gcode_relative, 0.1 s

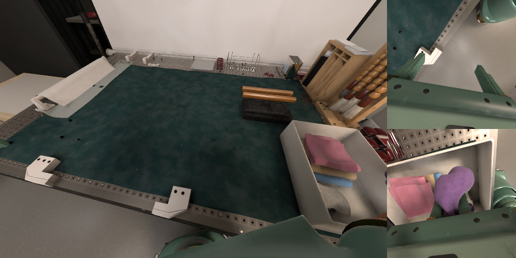R 153 -540 971, 0 0 -100, -91 42 0, 21. L 387 393 1033, 5 0 -100, -100 -1 -5, 106. Base. Camera 174 -17 1291, 63 -15 -76, -22 -97 0

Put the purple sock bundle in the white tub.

T1 G91 G1 X-2.9 Y-1.5 Z-0.4 A0.0 B0.0 C0.0 S15.9
